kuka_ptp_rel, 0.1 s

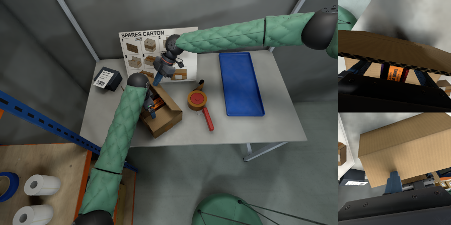R joints 70 27 -94 69 118 -52 -67, 896 -12 169, -8 65 -76, -100 -5 7, 0. L joints 45 22 -56 81 47 -94 -42, 829 83 106, 0 0 -100, 100 4 0, 109. Torso joints 915. Base. Camera 414 157 845, 40 -19 -90, -52 -85 -6

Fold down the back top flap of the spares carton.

R: PTP_REL {A1 -0.80, A2 -0.23, A3 0.68, A4 -0.50, A5 0.63, A6 0.43, A7 -0.61}
R: GRIP(0.3)
L: GRIP(110.0)
